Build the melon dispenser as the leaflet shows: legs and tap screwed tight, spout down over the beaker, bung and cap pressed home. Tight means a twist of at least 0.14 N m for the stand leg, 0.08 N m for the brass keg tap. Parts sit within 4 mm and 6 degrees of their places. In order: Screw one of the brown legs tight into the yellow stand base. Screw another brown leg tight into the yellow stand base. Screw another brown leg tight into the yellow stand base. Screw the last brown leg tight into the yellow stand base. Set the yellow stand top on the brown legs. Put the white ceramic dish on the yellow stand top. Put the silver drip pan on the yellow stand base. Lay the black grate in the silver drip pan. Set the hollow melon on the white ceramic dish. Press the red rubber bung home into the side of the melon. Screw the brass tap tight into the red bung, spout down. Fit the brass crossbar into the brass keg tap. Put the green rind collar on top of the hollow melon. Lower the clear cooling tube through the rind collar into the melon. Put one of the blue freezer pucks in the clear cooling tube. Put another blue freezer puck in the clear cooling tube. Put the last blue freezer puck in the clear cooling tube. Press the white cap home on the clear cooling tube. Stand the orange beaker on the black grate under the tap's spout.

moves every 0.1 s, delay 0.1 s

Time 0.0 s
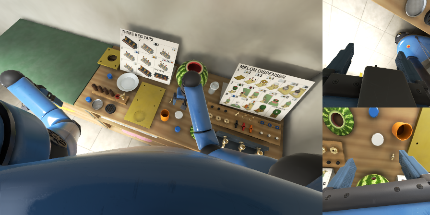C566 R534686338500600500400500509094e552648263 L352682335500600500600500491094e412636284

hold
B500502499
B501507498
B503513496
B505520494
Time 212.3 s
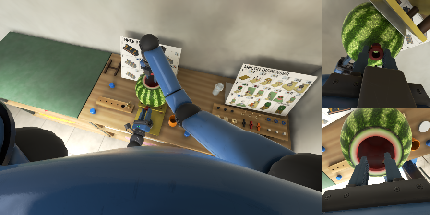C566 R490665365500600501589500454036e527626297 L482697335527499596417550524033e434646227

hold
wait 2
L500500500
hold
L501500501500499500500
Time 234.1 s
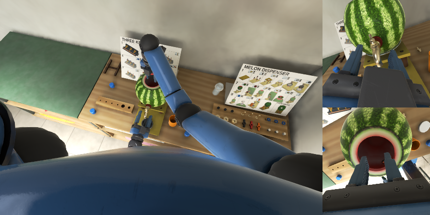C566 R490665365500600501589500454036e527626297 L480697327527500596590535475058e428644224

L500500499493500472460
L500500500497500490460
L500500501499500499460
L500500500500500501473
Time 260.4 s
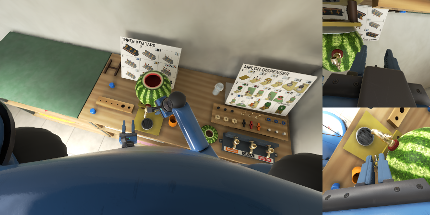C566 R493684327458589516467468589013e554651248 L453709319490512599401486492040e421642224

R485486505483531514500
R486489506483529512500
R489493505484526510500
R494497503488520507500
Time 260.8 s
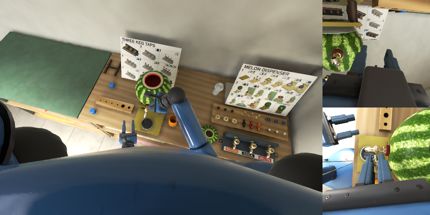C566 R487680329449585515514492599013e552650251 L453709319490512599401486492040e421642224

R497501502492513504500
R499502500496507502500
hold
R500500500
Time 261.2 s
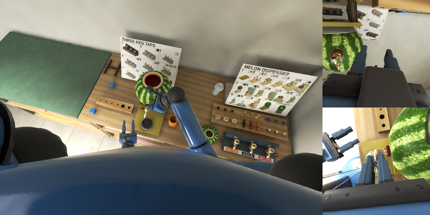C566 R487680329447584515527500596013e552650251 L453709319490512599401486492040e421642224

hold
R498500501
R491501503
R483502505500499500500
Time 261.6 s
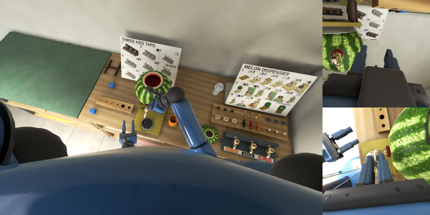C566 R485680330447584515527500596013e552650252 L453709319490512599401486492040e421642224

R482503506
R486504505
R493507502
R498509500500500500500
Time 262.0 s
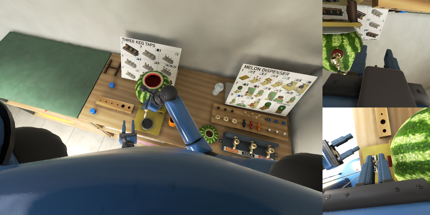C566 R479682332447584514526500597013e549650256 L453709319490512599401486492040e422642224

R501506499
R501502500
hold
hold
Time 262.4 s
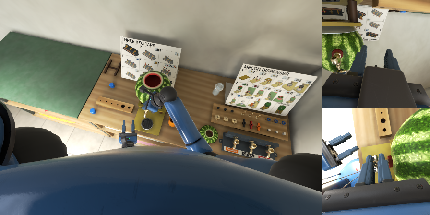C566 R479685332447584514526500597013e549650256 L453709319490512599401486492040e421642224

hold
hold
hold
R500501499
R500504499
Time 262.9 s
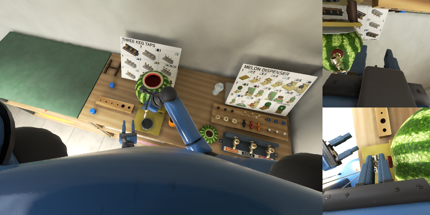C566 R479685332447584514526500597013e549650256 L453709319490512599401486492040e421642224

R500507500
R500509500
R500508500
R500504500
